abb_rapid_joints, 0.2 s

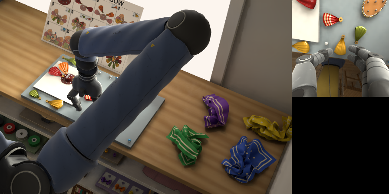R joints 131 24 -128 131 -52 17 -85, 558 -79 57, 0 1 -100, 10 -100 -1, 45, tips 0 -35 176, 15 33 178, -15 33 178. Torso joints 555. Camera -436 -730 1416, 63 27 -73, 47 -88 8
MoveAbsJ [131.4,23.8,-127.6,131.4,-52.2,16.6,-84.9], vmax, fine, tool0;
g_MoveTo 45.4;
Set_thumb [0.0,-34.5,176.1];
Set_index [15.2,33.3,177.9];
Set_middle [-15.2,33.4,177.7];
Set_torso [554.9];

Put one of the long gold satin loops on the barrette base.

MoveAbsJ [129.9,23.8,-126.8,131.4,-53.5,15.6,-84.6], vmax, fine, tool0;
g_MoveTo 46.1;
Set_thumb [0.0,-35.0,175.9];
Set_index [15.2,34.0,177.8];
Set_middle [-15.2,33.8,177.6];
Set_torso [552.7];
